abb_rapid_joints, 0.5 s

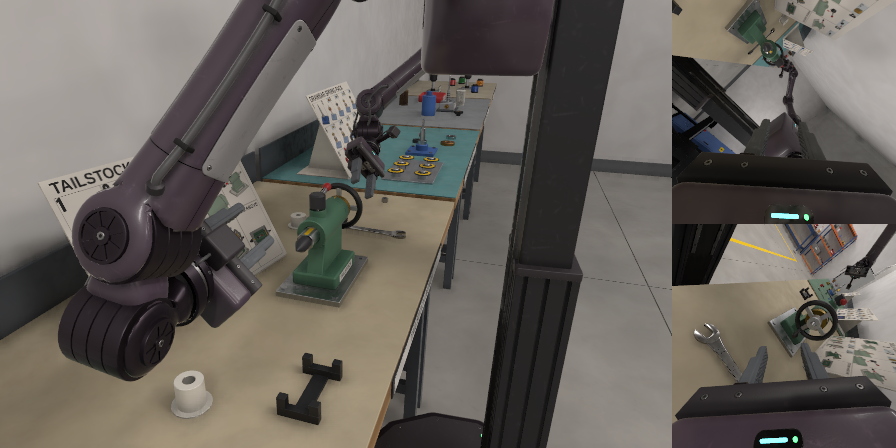R joints 5 66 -48 93 -50 38 121, 279 -187 122, -11 90 -43, 51 42 76, 47. L joints 82 75 -147 62 -20 113 -37, 288 447 270, -9 -100 0, 71 -6 71, 40. Torso joints 931. Base. Camera 61 931 494, 23 -90 -38, -97 -25 0
T_ROB_R: MoveAbsJ [5.5,65.6,-48.5,93.2,-50.4,38.4,121.5], vmax, fine, tool0;
T_ROB_R: g_MoveTo 47.1;
T_ROB_L: MoveAbsJ [82.2,75.3,-146.6,62.2,-19.8,113.1,-37.3], vmax, fine, tool0;
T_ROB_L: g_MoveTo 39.8;
Set_torso [931.5];
Set_base [0.0,0.0,0.0];

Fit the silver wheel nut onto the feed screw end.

T_ROB_R: MoveAbsJ [8.5,75.8,-49.3,99.6,-54.1,26.1,114.3], vmax, fine, tool0;
T_ROB_R: g_MoveTo 35.0;
T_ROB_L: MoveAbsJ [82.3,75.4,-146.7,62.3,-19.8,113.0,-37.3], vmax, fine, tool0;
Set_base [0.0,0.1,0.0];
